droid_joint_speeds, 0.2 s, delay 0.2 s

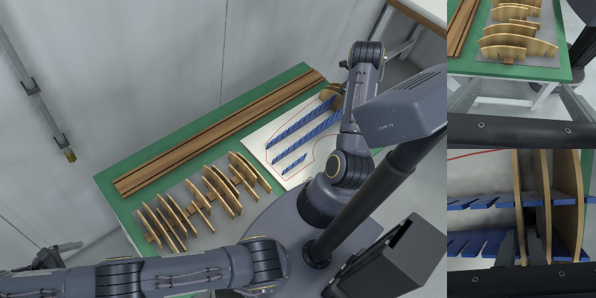R joints 41 43 -36 74 20 51 -69, 298 -662 93, 1 1 -100, -11 -99 -1, 16. L joints 55 49 8 48 10 109 -142, 395 509 211, -9 -76 -64, -99 11 0, 110. Torso joints 506. Base. Camera -22 465 1191, 37 -42 -83, -69 -72 5

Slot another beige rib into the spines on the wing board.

[-0.38, -0.36, -0.11, 0.49, -0.19, -0.12, 0.15, 0.82, 0.00, 0.00, 0.00, 0.00, 0.00, 0.00, 0.00, 0.00, 0.000, 0.000, 0.000, 0.00]
